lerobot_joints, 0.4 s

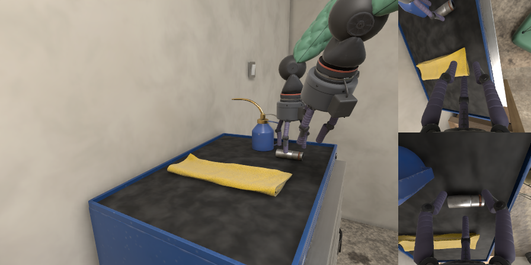R joints 46 20 13 96 -23 38 -104, 376 -559 40, 0 0 -100, -96 27 0, 75. L joints -42 55 11 72 14 39 86, 465 -344 143, -6 -48 -88, -81 53 -24, 36. Torso joints 344. Camera 793 110 289, -18 -95 -24, -98 20 -6
{"right_j1.pos": 45.9, "right_j2.pos": 20.4, "right_j3.pos": 13.2, "right_j4.pos": 95.6, "right_j5.pos": -22.7, "right_j6.pos": 38.2, "right_j7.pos": -104.0, "right_grip.pos": 73, "left_j1.pos": -42.1, "left_j2.pos": 54.6, "left_j3.pos": 10.9, "left_j4.pos": 72.1, "left_j5.pos": 13.7, "left_j6.pos": 39.5, "left_j7.pos": 85.7, "left_grip.pos": 35, "t1.pos": 343.9}

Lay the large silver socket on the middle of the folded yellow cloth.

{"right_j1.pos": 46.4, "right_j2.pos": 22.0, "right_j3.pos": 14.2, "right_j4.pos": 95.1, "right_j5.pos": -23.8, "right_j6.pos": 36.0, "right_j7.pos": -103.2, "right_grip.pos": 73, "left_j1.pos": -42.0, "left_j2.pos": 54.5, "left_j3.pos": 10.9, "left_j4.pos": 72.2, "left_j5.pos": 13.7, "left_j6.pos": 39.5, "left_j7.pos": 85.7, "left_grip.pos": 35, "t1.pos": 343.9}
